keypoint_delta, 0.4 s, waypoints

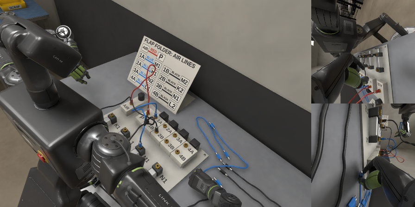R 232 819 366, 30 72 62, -90 0 44, 0, tips 17 36 123, 17 56 125, 7 45 63, -10 43 56, -22 42 51. L -300 614 752, 61 79 -8, 13 0 99, 13, tips 15 -27 124, 15 -67 125, 6 -44 74, -10 -41 66, -21 -39 60. Base. Camera 826, 4 71 70, 100 -6 0

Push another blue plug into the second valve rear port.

R500501502t501512496i502487495m500500500r500499500l500500500 L500500500499500496501500505t500500500i500500500m500500500r500500499l500500500 B500500500
